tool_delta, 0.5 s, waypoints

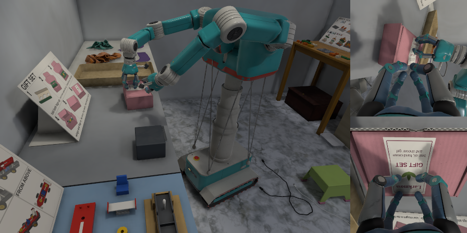R -229 520 1124, -4 100 -1, -47 -3 -88, 43, tips 0 -28 123, 28 0 123, 0 28 123, -28 0 123. L -120 466 1007, -51 55 66, -81 -57 -15, 13, tips 0 13 123, 13 0 123, 0 -14 123, -13 0 123. Base. Camera 1365, 1 54 84, 100 -3 0

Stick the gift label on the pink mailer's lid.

R500499507501499500501t500500500i508500503m500500501r500500500 L506501495504497503499i500500500m500500500r500500500
